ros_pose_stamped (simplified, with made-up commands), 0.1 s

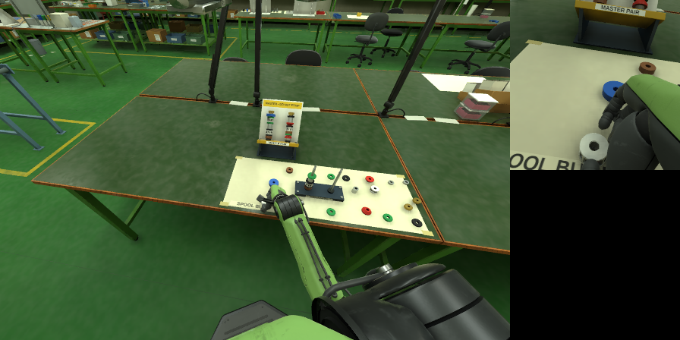R 504 -192 14, 26 34 -90, 79 -62 -1, 24, tips 17 20 106, 16 74 108, 7 44 74, -10 40 66. Base. Head -18 48. Camera 125 -25 663, 64 -21 -74, -31 -95 0
pose: {position: {x: 0.5043, y: -0.1918, z: 0.0141}, orientation: {x: -0.877, y: -0.426, z: -0.199, w: 0.100}}
gripper: {position: 0.0240}
thumb: {thumb_x: 0.0167, thumb_y: 0.0197, thumb_z: 0.1062}
index: {index_x: 0.0164, index_y: 0.0736, index_z: 0.1076}
middle: {middle_x: 0.0066, middle_y: 0.0439, middle_z: 0.0740}
ring: {ring_x: -0.0101, ring_y: 0.0405, ring_z: 0.0658}
base: {forward: 0.0000, left: 0.0000, turn_left: 0.000}
head: {pan: -0.316, tilt: 0.836}

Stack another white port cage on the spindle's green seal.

pose: {position: {x: 0.5061, y: -0.1893, z: 0.0080}, orientation: {x: -0.876, y: -0.428, z: -0.199, w: 0.100}}
gripper: {position: 0.0180}
thumb: {thumb_x: 0.0167, thumb_y: 0.0235, thumb_z: 0.1062}
index: {index_x: 0.0174, index_y: 0.0688, index_z: 0.1076}
middle: {middle_x: 0.0066, middle_y: 0.0439, middle_z: 0.0741}
ring: {ring_x: -0.0101, ring_y: 0.0405, ring_z: 0.0659}
head: {pan: -0.314, tilt: 0.834}
